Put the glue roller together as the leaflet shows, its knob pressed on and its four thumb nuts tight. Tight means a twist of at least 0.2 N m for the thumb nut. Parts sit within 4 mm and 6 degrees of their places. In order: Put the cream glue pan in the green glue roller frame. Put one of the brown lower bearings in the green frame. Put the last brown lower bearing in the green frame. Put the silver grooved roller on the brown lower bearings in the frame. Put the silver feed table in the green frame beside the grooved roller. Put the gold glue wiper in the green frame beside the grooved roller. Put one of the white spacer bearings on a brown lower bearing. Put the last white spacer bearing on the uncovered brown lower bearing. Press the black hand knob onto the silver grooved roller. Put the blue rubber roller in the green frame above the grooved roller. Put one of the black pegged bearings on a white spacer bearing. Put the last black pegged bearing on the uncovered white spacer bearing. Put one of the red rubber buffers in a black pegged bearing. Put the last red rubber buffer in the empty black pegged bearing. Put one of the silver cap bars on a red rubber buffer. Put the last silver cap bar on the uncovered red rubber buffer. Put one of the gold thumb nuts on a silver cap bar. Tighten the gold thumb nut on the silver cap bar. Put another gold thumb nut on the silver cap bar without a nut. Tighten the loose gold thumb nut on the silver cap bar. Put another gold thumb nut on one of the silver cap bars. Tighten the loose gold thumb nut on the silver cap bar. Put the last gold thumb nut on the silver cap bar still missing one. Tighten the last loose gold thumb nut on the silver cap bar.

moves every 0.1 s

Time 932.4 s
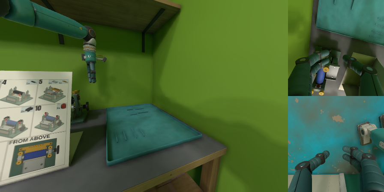C511 R521672134500600500458500591033t500474646i512524647m488524647e539540129 L425500389500600500555500416034t500526645i512475646m488475647e395446320 E546511

L548495510
L544494510
L534495507
L523496504
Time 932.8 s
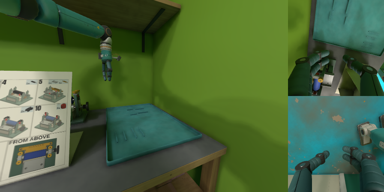C511 R521672134500600500458500591033t500474646i512524647m488524647e539540129 L444498393500600500555500416034t500526645i512475646m488475647e407444327 E546511

L511498502
hold
hold
hold
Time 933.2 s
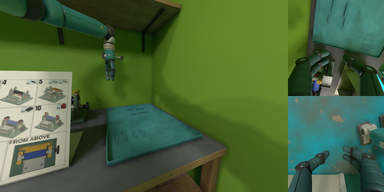C511 R522672135500600500458500591033t500474646i512524647m488524647e539540129 L447497393500600500555500417034t500526645i512475646m488475647e409444329 E546511

hold
hold
hold
hold
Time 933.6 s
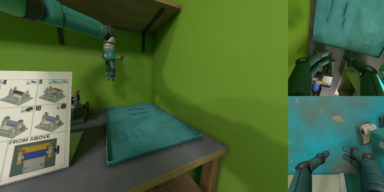C511 R521672135500600500458500591033t500474646i512524647m488524647e539540129 L447497393500600500555500416034t500526645i512475646m488475647e409444329 E546511

hold
hold
hold
hold
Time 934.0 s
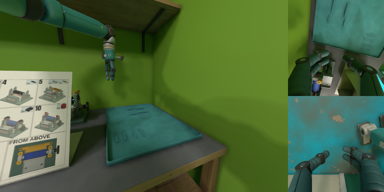C511 R521672135500600500458500591033t500474646i512524647m488524647e539540129 L447497393500600500555500416034t500526645i512475646m488475647e409444329 E546511

done
